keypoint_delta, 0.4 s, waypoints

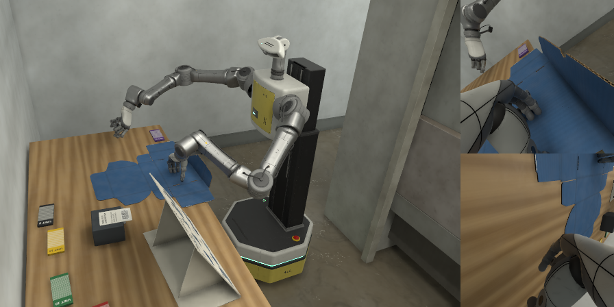R -575 939 1804, -81 58 -6, 40 48 -78, 28, tips 15 20 122, 17 81 123, 7 47 81, -11 43 71. L -189 990 1498, -1 100 0, 49 1 -87, 60, tips 12 -13 134, 25 -89 135, 6 -89 135, -11 -90 132. Base. Camera 1009, 2 50 87, 100 -5 0

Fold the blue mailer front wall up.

R485455480632606538609570510t500500500i500500500m500500500r500500500 L500510500500499504504499496t501496500i500503500m500497501r500500500 B500500500
